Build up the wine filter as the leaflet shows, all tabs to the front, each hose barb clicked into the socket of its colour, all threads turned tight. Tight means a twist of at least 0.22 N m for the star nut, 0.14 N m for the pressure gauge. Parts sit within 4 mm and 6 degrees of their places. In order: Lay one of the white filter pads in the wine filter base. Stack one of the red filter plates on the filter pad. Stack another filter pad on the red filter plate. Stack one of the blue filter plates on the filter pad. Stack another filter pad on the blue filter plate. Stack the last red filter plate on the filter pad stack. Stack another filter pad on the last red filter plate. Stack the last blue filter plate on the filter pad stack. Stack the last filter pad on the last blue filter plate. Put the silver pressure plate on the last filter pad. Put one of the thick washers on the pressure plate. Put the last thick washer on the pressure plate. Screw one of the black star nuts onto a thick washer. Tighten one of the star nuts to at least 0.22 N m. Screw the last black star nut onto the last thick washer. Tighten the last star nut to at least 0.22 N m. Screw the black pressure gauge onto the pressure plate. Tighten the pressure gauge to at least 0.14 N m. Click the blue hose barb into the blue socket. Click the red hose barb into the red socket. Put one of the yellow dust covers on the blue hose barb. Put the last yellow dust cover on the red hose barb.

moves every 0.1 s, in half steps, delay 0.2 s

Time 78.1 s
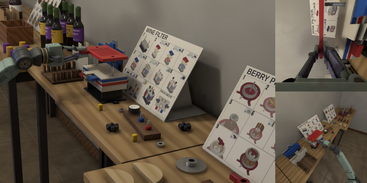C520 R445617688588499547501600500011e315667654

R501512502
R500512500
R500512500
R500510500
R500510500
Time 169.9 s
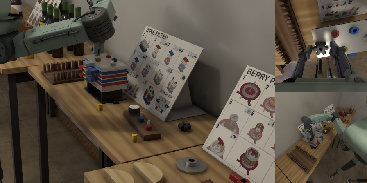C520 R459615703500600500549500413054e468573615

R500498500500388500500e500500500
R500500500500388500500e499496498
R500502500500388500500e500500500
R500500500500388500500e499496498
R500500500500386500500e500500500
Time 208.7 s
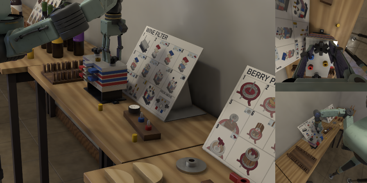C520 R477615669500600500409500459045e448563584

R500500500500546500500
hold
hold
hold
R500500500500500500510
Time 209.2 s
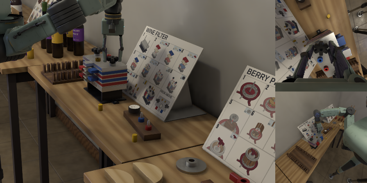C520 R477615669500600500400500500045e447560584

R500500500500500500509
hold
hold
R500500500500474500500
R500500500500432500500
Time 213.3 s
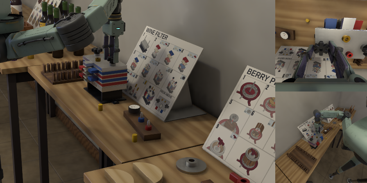C520 R477615669500600500449500586045e453573584

R500500500500600500500
R500500500500612500500e474448501
R502500499500612500500e484470500
R502500499500614500500e493486501
R502500499500614500500e503506500
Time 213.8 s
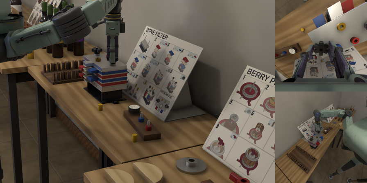C520 R477615669500600500517500599045e449564583

R502500499500612500500e497496500
R502500499500614500500e500502500
R502500499500612500500e502504499
R500500497500614500500e503506500
R500500497500614500500e500498500
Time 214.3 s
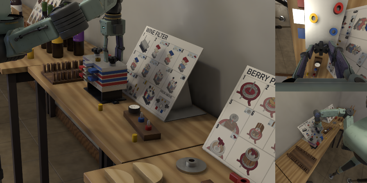C520 R477615669500600500592500538045e449565583

R500500497500614500500e500500500
R499500498500612500500e503506500
R499500498500612500500e498498501
R499500498500612500500e500500500
R499500498500612500500e500500500
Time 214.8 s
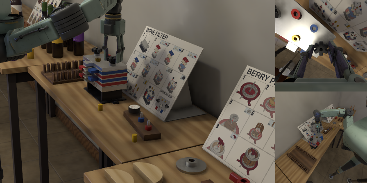C520 R477615669500600500581500442045e449565583

R499500498500614500500e503506500
R499500498500612500500e497496500
R499500498501614502500e500502500
R499500498501616502500e502504499
R499500498501614502500e503506500
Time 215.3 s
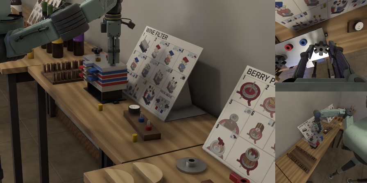C520 R477615669500600500496500400045e449564583

R499500498500614500500e500500500
R500500500500612500500e500500500
R500500500500614500500
R500500500500612500500e488476502
R500500500500590500500e497496500
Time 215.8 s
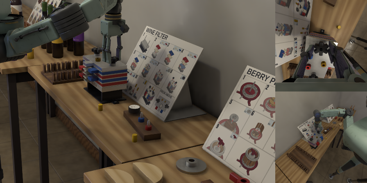C520 R477615669500600500413500451045e448563583

R500500500500548500500
hold
hold
R500500500500500500510
R500500500500500500509
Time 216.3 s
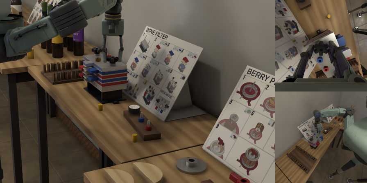C520 R477615669500600500400500499045e448562584

hold
hold
R500500500500492500500
R500500500500458500500
R500500500500420500500e519542495
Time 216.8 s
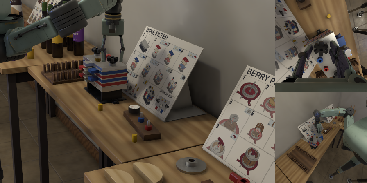C520 R477615669500600500400500499054e448562584

R500500500500398500500
R500500500500394500500
R500500500500394500500
R498500501500392500500e507514502
R500502500500392500500e501502502
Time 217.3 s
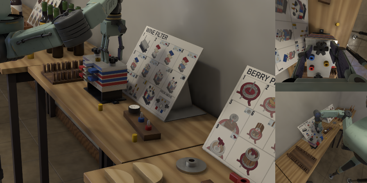C520 R477615668500600500428500431054e453573583

R500500500500394500500e497492500
R500500500500394500500
R500500500500394500500e498494501
R500502500500394500500
R500500500500396500500e496492498
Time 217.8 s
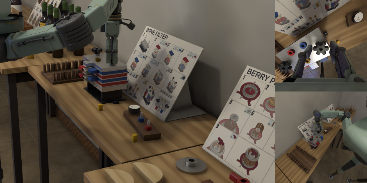C520 R477615669500600500516500401054e453573584

R500500500500392500500e500500500
R502498499500394500500e499498498
R500500500502394499500e500502500
R500500500500392500500e499498498
R500500500500392500500e500500500
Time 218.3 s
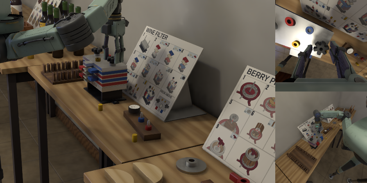C520 R477615669500600500589500454054e453573584

R500500500500392500500e503506500
R500500500500394500500e499498498
R500500500500394500500e500500500
R500500500500394500500e497494500
R500500500500400500500
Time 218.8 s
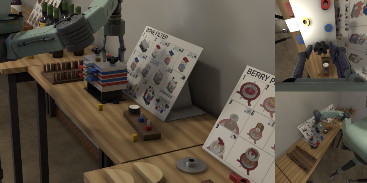C520 R477615669500600500589500546054e453573584

R500500500500434500500
hold
R500500500500496500500
R500500500500500500460
R500500500500500500460
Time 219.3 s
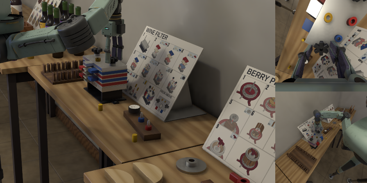C520 R477615669500600500549500587054e454575584

R500500500500500500460
R500500500500500500460
R500500500500500500490
R500500500500500500490
R500500500500508500490
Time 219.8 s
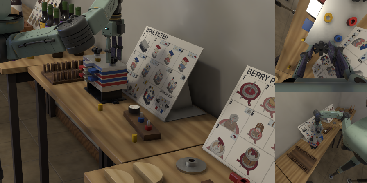C520 R477615669500600500549500587045e454575584

R500500500500546500500
R500500500500586500500
R500500500500610500500e476448497
R500500500500614500500
R500500500500614500500e483468499
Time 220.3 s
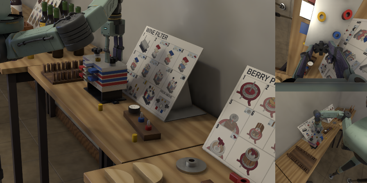C520 R477615669500600500579500561044e451569583

R500500500500612500500e493486501
R500500500500614500500e503506500
R500500500500614500500e498496501
R500500500500616500500e500502500
R500500500500614500500e500500500
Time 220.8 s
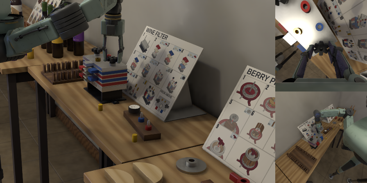C520 R477616669500600500594500466044e449565583

R500500500500614500500e503506500
R500500500500614500500e497494500
R500500500500616500500e500498500
R500500500500614500500e503504500
R500500500500612500500e500500500
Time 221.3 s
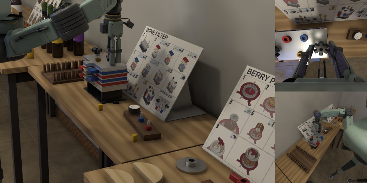C520 R477616669500600500520500402044e449564583

R500500500500612500500e500500500
R500500500500602500500e499502496
R500500500500588500500
R500500500500572500500e502504499
R500500500500558500500e506514498
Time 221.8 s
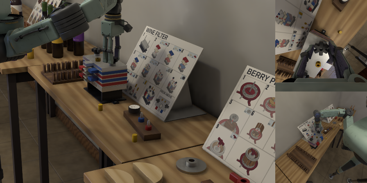C520 R477616669500600500432500427044e449564584

R500500500500544500500
R500500500500534500500
R500500500500524500500
R500500500500518500500
hold
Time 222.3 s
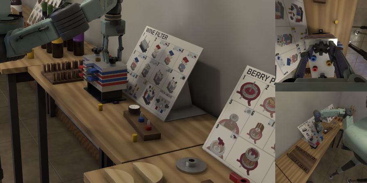C520 R477616669500600500408500461044e449564584

R500500500500506500500
hold
hold
R500500500500502500512
hold
hold
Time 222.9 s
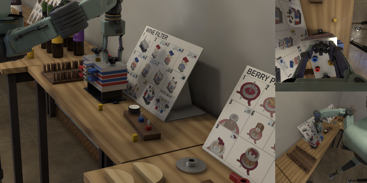C520 R477616669500600500406500466044e448563584

hold
hold
hold
R499492498
R499454498
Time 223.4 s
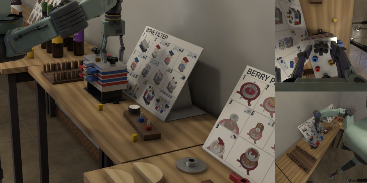C520 R477616669500600500406500467057e448563584

R503422497500494500503
R517444483500464500500e503504500
R533492465500430500500
R541524455501412502500
R534526456500410500500
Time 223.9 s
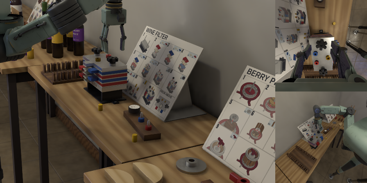C520 R480606665500600500417500445059e448564583

R526528457500406500500e492530475
R522528458499406498500e485516476
R519528460499406498500e481510474
R515530462500406500500e482514476
R515530462500406500500e478504477
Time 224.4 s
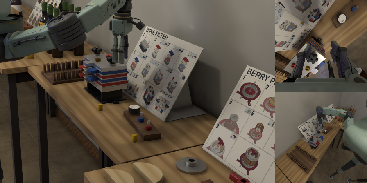C520 R488613655500600500483500402059e447572577

R515528462500408500500e484518477
R515526462499408498500e482510479
R515528462500408500500e482514479
R515528462500408500500e485520479
R515530462500408500500e480510480
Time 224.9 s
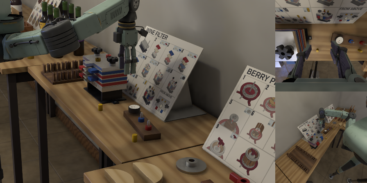C520 R492620645500600500560500420059e442575571

R515530462500406500500e482510481
R515528462500408500500
R518528462502408499500
R516528460500408500500
R513528463499408498500e486514486
